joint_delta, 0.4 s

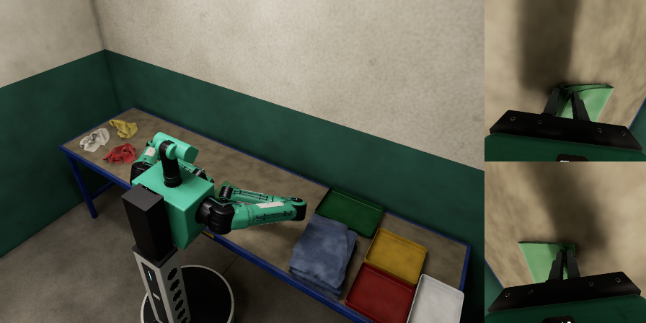R joints 72 33 -101 137 42 -96 21, 401 -102 35, 41 -4 -91, -91 8 -41, 8. L joints 67 41 -95 136 39 -90 1, 425 119 32, 41 -4 -91, 91 -9 41, 26. Torso joints 603. Base. Camera -679 -878 1470, 64 44 -63, 57 -82 0

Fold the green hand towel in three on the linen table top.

R501508527493579516481520 L509498521488589495482500 B500500500
